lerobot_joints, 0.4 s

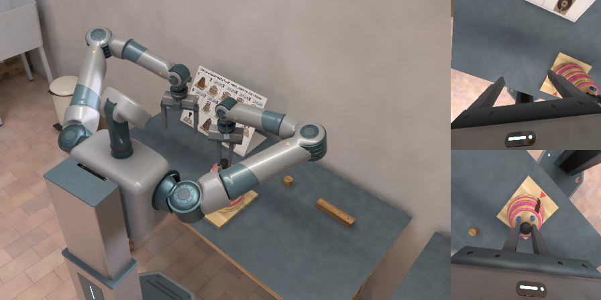R joints 111 37 -99 129 -75 82 65, 446 -134 221, 0 0 -100, -42 91 0, 30. L joints 119 32 -107 120 -69 77 104, 484 114 248, 0 0 -100, 36 -93 0, 120. Torso joints 679. Base. Camera -625 -791 1410, 64 39 -67, 55 -83 4
{"right_j1.pos": 110.8, "right_j2.pos": 36.6, "right_j3.pos": -99.4, "right_j4.pos": 129.0, "right_j5.pos": -75.0, "right_j6.pos": 82.0, "right_j7.pos": 65.2, "right_grip.pos": 23, "left_j1.pos": 118.9, "left_j2.pos": 31.8, "left_j3.pos": -106.9, "left_j4.pos": 120.4, "left_j5.pos": -69.1, "left_j6.pos": 77.4, "left_j7.pos": 103.9, "left_grip.pos": 93, "t1.pos": 679.4, "forward.pos": 0.0, "left.pos": 0.0, "turn_left.pos": 0.0}

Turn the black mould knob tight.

{"right_j1.pos": 115.4, "right_j2.pos": 35.8, "right_j3.pos": -105.3, "right_j4.pos": 128.9, "right_j5.pos": -73.9, "right_j6.pos": 77.3, "right_j7.pos": 126.3, "right_grip.pos": 0, "left_j1.pos": 118.9, "left_j2.pos": 31.7, "left_j3.pos": -106.9, "left_j4.pos": 120.3, "left_j5.pos": -69.0, "left_j6.pos": 77.5, "left_j7.pos": 103.8, "left_grip.pos": 93, "t1.pos": 678.7, "forward.pos": 0.0, "left.pos": 0.0, "turn_left.pos": 0.0}
